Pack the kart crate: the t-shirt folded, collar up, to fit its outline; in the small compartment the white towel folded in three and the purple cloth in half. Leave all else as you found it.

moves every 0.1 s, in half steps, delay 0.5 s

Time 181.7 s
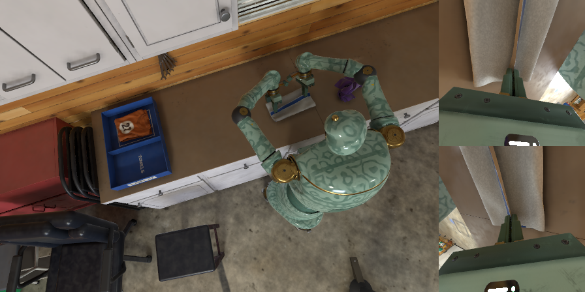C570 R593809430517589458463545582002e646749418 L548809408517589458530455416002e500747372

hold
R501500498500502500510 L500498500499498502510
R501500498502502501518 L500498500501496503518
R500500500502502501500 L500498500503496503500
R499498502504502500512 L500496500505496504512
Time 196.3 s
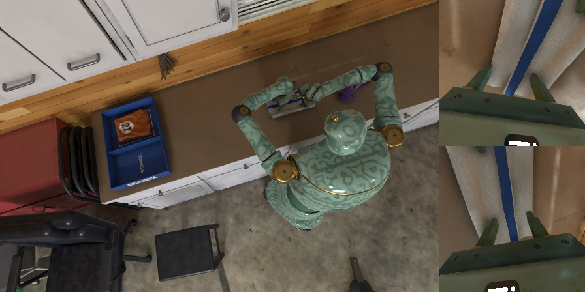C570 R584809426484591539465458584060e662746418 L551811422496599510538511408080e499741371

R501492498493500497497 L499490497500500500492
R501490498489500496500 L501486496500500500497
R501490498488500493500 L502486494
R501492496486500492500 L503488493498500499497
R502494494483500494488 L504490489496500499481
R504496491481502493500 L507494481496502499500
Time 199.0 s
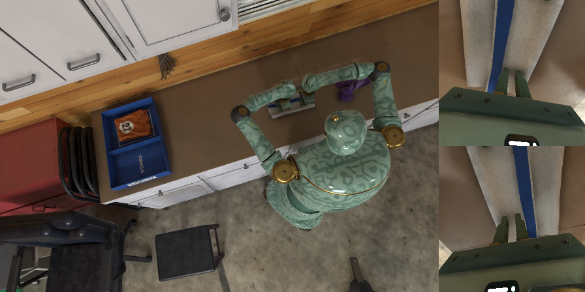C570 R587811418500600501475499597015e658744418 L556810411500600500525500403015e498741370

L501504498
L501502498500500500497
R500500500498500499497
R500500500498500499496
R500500500500500500500
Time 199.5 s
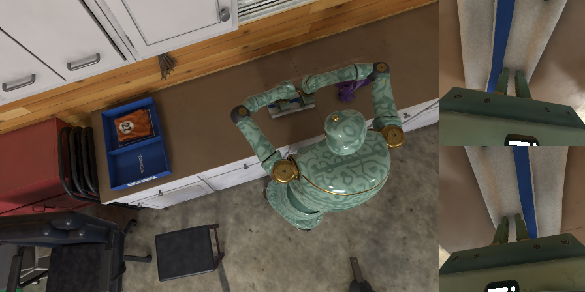C570 R587813418500600500475499597015e658746419 L555812411500600500525500403015e498742370

hold
hold
R500500500500500500507 L500502500500500500506
R499500502500500500511 L499502502500500500509
R499500504 L499502504
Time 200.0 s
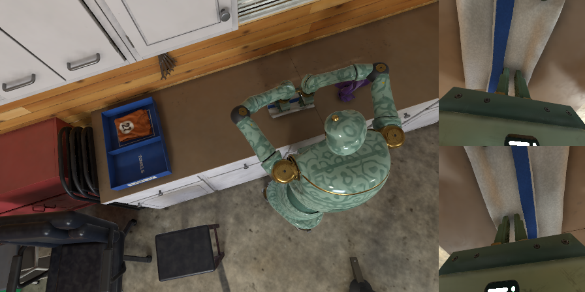C570 R587813418500600500475500597011e658746419 L555812411500600500525500403012e498742370

R500500504500500500504 L499502504500500500505
R500500504 L499502504
R499500504500500500505 L499502504500500500506
R498500506 L498504506
R498500506500500500505 L498502506500500500505
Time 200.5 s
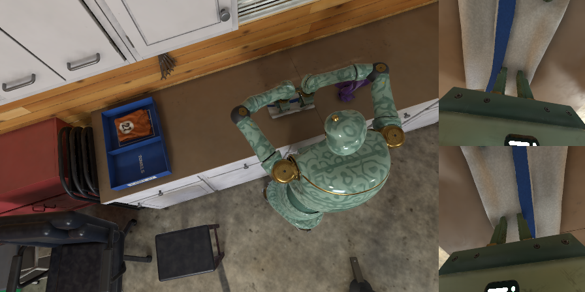C570 R587813418500600500475500597022e658746419 L555812412500600500525501403021e498743370

R498500506 L498502506
R498500506502500501505 L498502506500500500506
R498500506 L498502506
R499500504500500500505 L498502506500500500505
R500500506 L500502506
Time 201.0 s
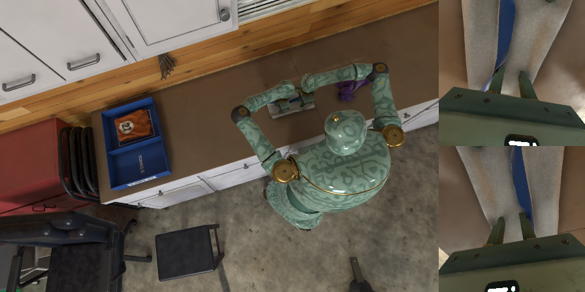C570 R587813420500600500475500597036e658746419 L555812413500600501525501403035e498743371

R500500506500500500504 L500502506499500502504
R498500506 L498502506
R499500504 L499502504502500501500
hold
hold
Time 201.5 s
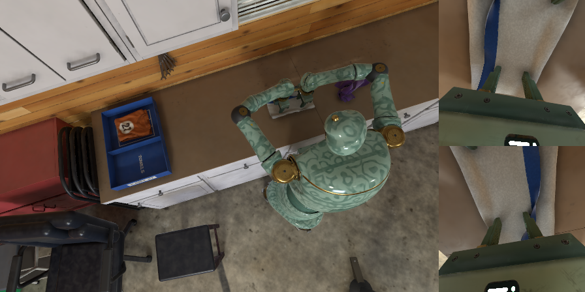C570 R586813421500600500475500597046e657747419 L555812414500600500525500403046e499743371

hold
R499500502500500500505 L499502504500500500505
R498498506500500500511 L498502506500500500511
R498500506 L498502506
R498500506500500500506 L498502506500500500506
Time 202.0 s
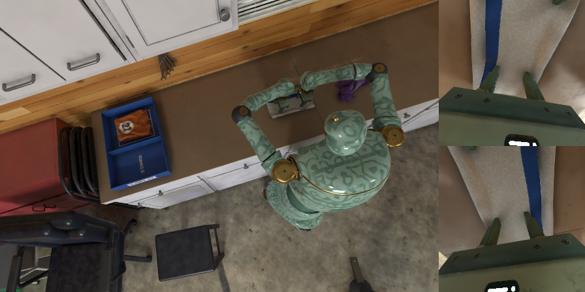C570 R586813422500600500475500597050e657747419 L554812415500600500525500403050e499743371

R500500506 L499502508
R500500506500500500505 L499502508502500501506
R500500506 L497502507
R498498506 L498502506
R499494504 L499498504
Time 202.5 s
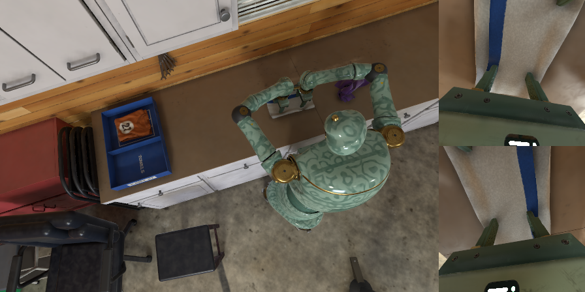C570 R586813423500600500475500597067e657747419 L554812416500600500525500403066e499744371

R499490502 L499492502
R500478500 L500480500
R501468498 L501470498500500500500
R501458498 L501460498
R501452498 L500456500
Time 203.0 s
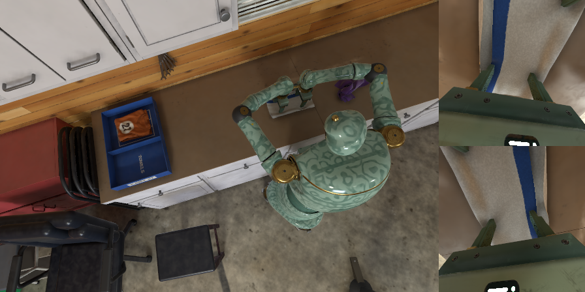C570 R585813425500600499475500597072e656747419 L554812418500600501525500403072e500744372

R500452500 L500454500
R500460500 L501462498
R501476498 L500476500
hold
R500498500 L500498500
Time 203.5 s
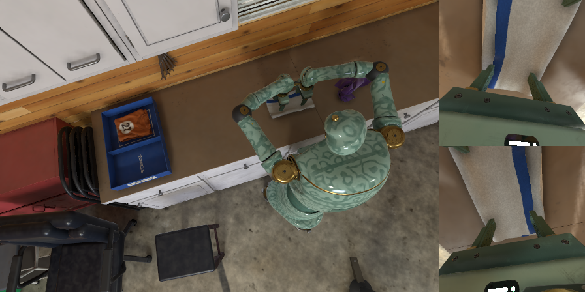C570 R585807425500600500475500597072e657743418 L554807418500600501525500403072e500741371

hold
R503498499 L501498498500498500497
R509494499 L497498497500492500497
R517490500502500501497 L495500496500484500500
R523486500 L493500495500478500500
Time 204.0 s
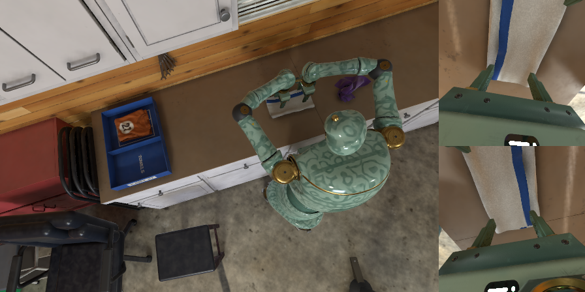C570 R585799425500600500475500597072e657738417 L554799418500600500525500403072e500736370

R525486501 L491500495500476500497
R525486501 L491500496500474500500
R525486501 L491500496500474500500
R527484502 L491498495499472502500
R526482504498498499497 L491500495500472500495
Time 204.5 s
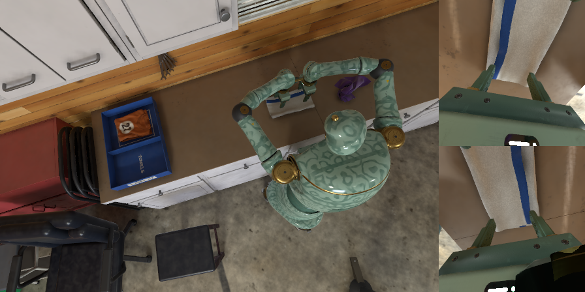C570 R588798425499600500475499597069e660737417 L553799418500600500532500405069e500735369

R527484502 L493500495500472500500
R527484502 L491500496500470500500
R527484502 L493500497502470501500
R525482501501500498497 L495500496502468501495
R525482501 L495500496500468500500
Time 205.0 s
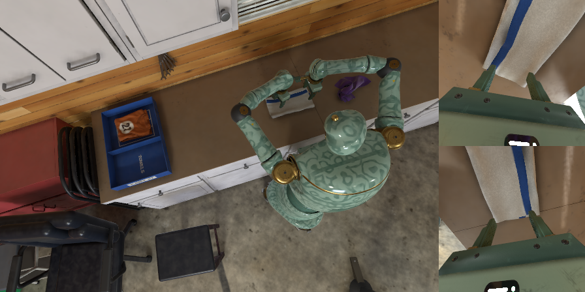C570 R594794426499600500475499597069e667736416 L550799417499600500554500416061e499733368

R525482501 L495500496500468500500
R525482501500498500500 L495500496500468500500
R525484503500498500496 L497502497500468500496
R523484502 L499504497500468500500
R523482502 L496504499500466500500
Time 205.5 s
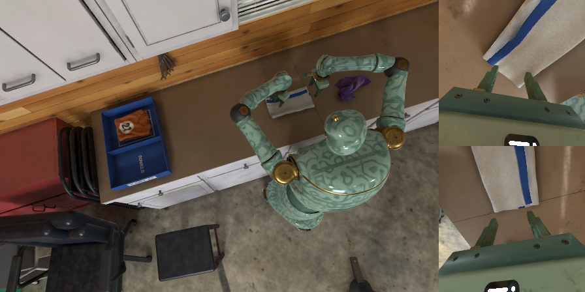C570 R601790426500600500474500597063e673733414 L549800416499600500575501434056e498730367

R522482500 L497506497500466500500e507486498
R522484500500500500497 L499506497500468500496
R521484501 L499508497500468500500
R520484503500498500500 L499510497500468500500
R518484503 L499512497502468501500
